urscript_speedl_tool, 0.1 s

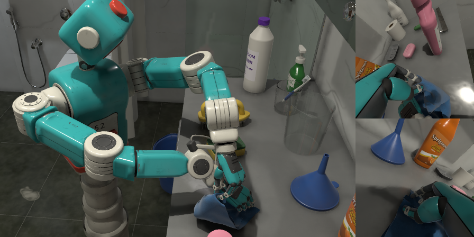R 161 641 562, 32 92 23, 79 -13 -60, 9, tips 10 18 82, 10 46 83, 4 29 46, -6 27 41, -14 27 37. L 84 530 485, -32 95 -4, -63 -18 75, 0, tips 8 -26 81, 11 -36 82, 4 -30 42, -6 -28 37, -14 -28 34. Camera 654, 0 58 82, 100 -1 0

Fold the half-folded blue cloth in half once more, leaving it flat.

speedl(in_tool([0.005, 0.011, 0.002, 0.00, 0.00, 0.00]), a=5) # right
rq_move(182) # right
set_thumb([0.000, 0.000, 0.000]) # right
set_index([0.000, 0.000, 0.000]) # right
set_middle([0.000, 0.000, 0.000]) # right
set_ring([0.000, 0.000, 0.000]) # right
set_little([0.001, -0.010, 0.018]) # right
speedl(in_tool([0.000, 0.000, 0.000, 0.00, 0.00, 0.00]), a=5) # left
rq_move(255) # left
set_thumb([0.000, 0.000, 0.000]) # left
set_index([0.000, 0.000, 0.000]) # left
set_middle([0.000, 0.000, 0.000]) # left
set_ring([0.000, 0.000, 0.000]) # left
set_little([0.000, 0.000, 0.000]) # left
